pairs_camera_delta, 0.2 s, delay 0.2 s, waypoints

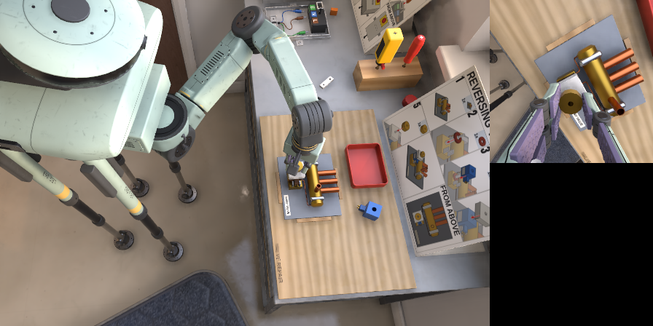R 141 5 1025, 1 40 92, 91 38 -18, 27. Base. Camera 1053, 0 -40 -92

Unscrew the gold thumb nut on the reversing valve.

position x=+0 y=+1 z=+3 rotation rx=+0.1 ry=+0.3 rz=+0.6 grip=-27 | base forward=+0 left=+0 turn_left=+0.0
